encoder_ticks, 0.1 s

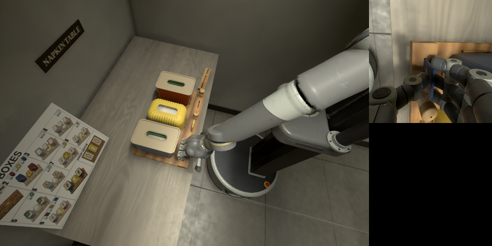R joints -62 37 -23 122 -9 10 46, 494 296 80, 36 0 -93, 93 4 36, 0, tips 0 -13 175, 30 9 178, 0 10 179, -30 8 178. Torso joints 779. Base. Camera 490 553 836, 7 -48 -88, -96 -26 7
1343,2468,1783,3433,1945,2159,2575,0,0,-13,175,30,9,178,0,10,179,-30,8,178,779,0,0,2048

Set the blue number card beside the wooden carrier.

1336,2475,1777,3436,1950,2143,2584,0,0,-7,173,30,5,176,0,6,177,-30,5,177,779,0,0,2048
